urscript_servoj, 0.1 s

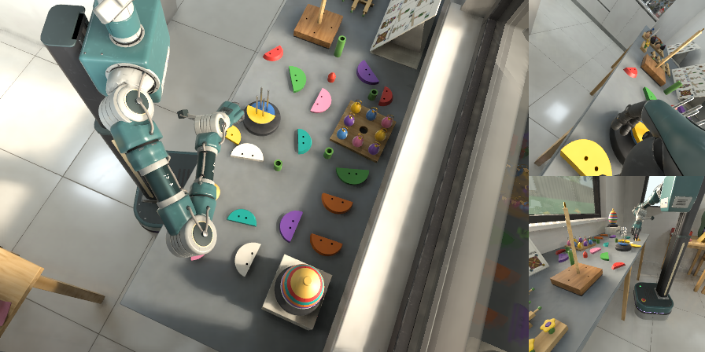R joints 48 52 -92 142 27 -51 25, 269 14 875, 8 8 -99, 31 95 10, 62, tips 15 9 124, 24 85 125, 7 85 125, -10 41 66, -21 39 60. Torso joints 729. Base. Camera 384 -652 2061, 1 38 -93, 100 6 4
servoj([0.8316, 0.9131, -1.6003, 2.4855, 0.4708, -0.8836, 0.4340])
rq_move(91)
set_thumb([0.015, 0.009, 0.124])
set_index([0.024, 0.085, 0.125])
set_middle([0.007, 0.085, 0.125])
set_ring([-0.010, 0.041, 0.066])
set_little([-0.021, 0.039, 0.060])
set_torso([0.729])
set_base([0.000, 0.000, 0.0000])

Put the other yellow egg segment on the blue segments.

servoj([0.7578, 0.8832, -1.5580, 2.4875, 0.3815, -0.9705, 0.5721])
rq_move(90)
set_thumb([0.015, 0.008, 0.124])
set_base([0.000, 0.000, 0.0003])
